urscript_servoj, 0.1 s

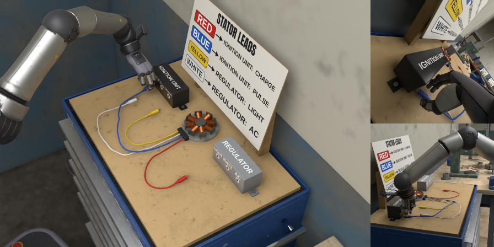R joints 125 -4 14 71 -46 -75 131, 562 -160 25, 2 0 -100, -13 -99 0, 24, tips 13 21 104, 20 57 105, 5 58 105, -8 34 56. Torso joints 812. Base. Camera -227 -1091 1067, 51 49 -71, 69 -72 0
servoj([2.1860, -0.0690, 0.2373, 1.2457, -0.7953, -1.3024, 2.2805])
rq_move(180)
set_thumb([0.013, 0.021, 0.104])
set_index([0.020, 0.057, 0.105])
set_middle([0.005, 0.058, 0.105])
set_ring([-0.008, 0.034, 0.056])
set_torso([0.812])
set_base([0.000, 0.000, 0.0000])

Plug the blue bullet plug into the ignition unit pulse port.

servoj([2.1629, -0.0716, 0.2358, 1.2196, -0.7907, -1.3142, 2.2706])
rq_move(179)
set_thumb([0.013, 0.021, 0.105])
set_index([0.020, 0.057, 0.106])
set_middle([0.005, 0.057, 0.105])
set_base([0.000, 0.000, 0.0003])
